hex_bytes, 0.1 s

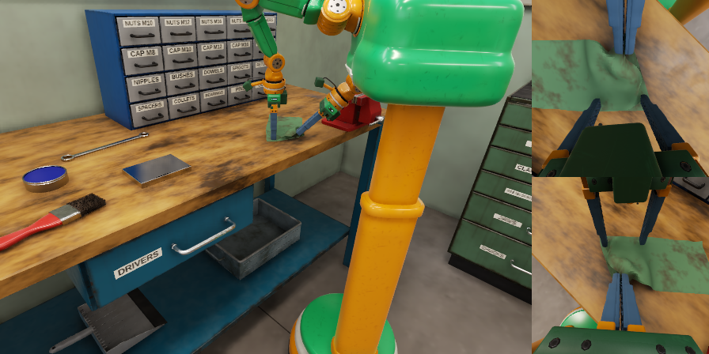R 129 386 1036, -66 74 13, 12 -6 99, 2. L 40 394 1049, 4 99 12, 2 12 -99, 68. Camera 1293, 2 48 88, 100 -4 0

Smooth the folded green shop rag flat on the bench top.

800800800800800800FFF7DB80A7F8801803844250
